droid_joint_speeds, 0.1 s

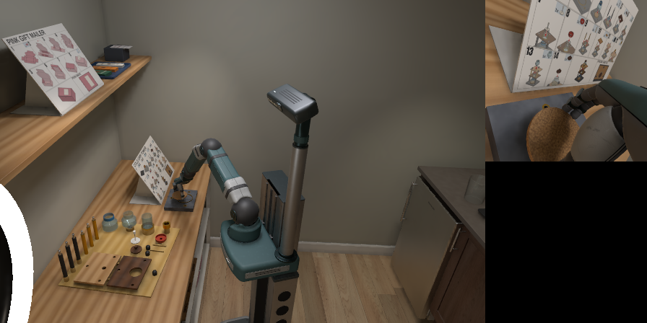R joints 75 57 83 2 0, 245 -653 89, 0 -2 -100, 25 -97 2, 82, tips 15 -1 124, 24 95 125, 7 96 125. Torso joints 706. Base. Camera 454 1134 1252, -28 -84 -47, -96 29 4

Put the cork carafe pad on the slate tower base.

[0.19, 0.31, -0.46, 0.13, 0.01, 0.30, 0.000, 0.000, 0.000, 0.000, 0.000, 0.000, 0.000, 0.000, 0.000, 0.000, 0.000, 0.000, 0.00]
